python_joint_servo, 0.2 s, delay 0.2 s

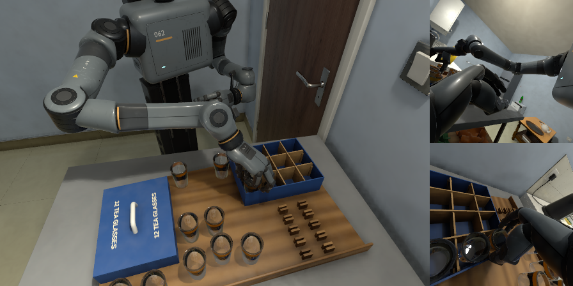R joints 62 53 -73 109 44 -57 55, 602 -45 88, 0 0 -100, 91 42 0, 61, tips 17 8 123, 27 85 125, 6 85 125, -13 42 62. L joints -37 15 -14 141 102 -70 -17, 245 -10 149, -42 -89 -15, -76 44 -47, 15, tips 17 -31 123, 25 -63 124, 6 -63 124, -14 -63 121. Torso joints 683. Camera 916 -343 627, -64 37 -68, 54 84 -5
right.servo_j([1.076, 0.917, -1.269, 1.906, 0.772, -0.992, 0.967])
right.gripper.move(0.061)
right.move_thumb(0.017, 0.008, 0.123)
right.move_index(0.027, 0.085, 0.125)
right.move_middle(0.006, 0.085, 0.125)
right.move_ring(-0.013, 0.042, 0.062)
left.servo_j([-0.638, 0.255, -0.237, 2.468, 1.788, -1.230, -0.305])
left.gripper.move(0.015)
left.move_thumb(0.017, -0.031, 0.123)
left.move_index(0.025, -0.063, 0.124)
left.move_middle(0.006, -0.063, 0.124)
left.move_ring(-0.014, -0.063, 0.121)
torso.move(0.683)

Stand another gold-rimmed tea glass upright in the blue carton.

right.servo_j([1.097, 0.930, -1.264, 1.920, 0.797, -1.004, 0.965])
right.gripper.move(0.062)
right.move_thumb(0.016, 0.007, 0.123)
right.move_index(0.027, 0.086, 0.125)
right.move_middle(0.006, 0.086, 0.125)
right.move_ring(-0.013, 0.040, 0.066)
left.servo_j([-0.638, 0.255, -0.237, 2.465, 1.790, -1.231, -0.309])
left.gripper.move(0.016)
left.move_thumb(0.016, -0.031, 0.123)
left.move_ring(-0.015, -0.063, 0.121)
torso.move(0.684)
